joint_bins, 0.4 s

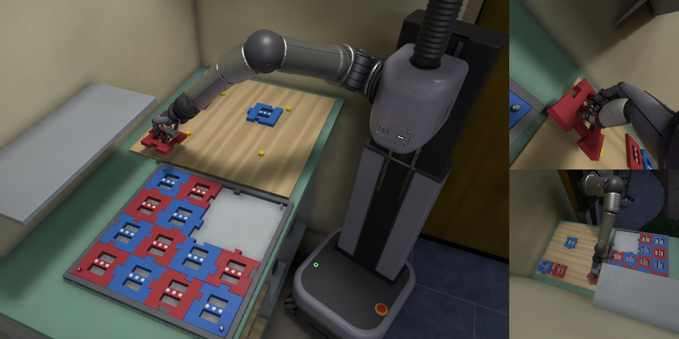R joints 118 17 -47 93 -40 1 88, 381 -573 888, -3 -12 -99, 21 -97 12, 11, tips 14 32 105, 19 56 107, 3 56 107, -8 34 54. Torso joints 765. Base. Camera 926 250 1655, -55 -47 -69, -65 76 0

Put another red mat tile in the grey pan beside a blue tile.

121 105 123 143 118 175 119 0 128 128 128 128 128 128 128 128 128 128 128 128 128 128 128 128
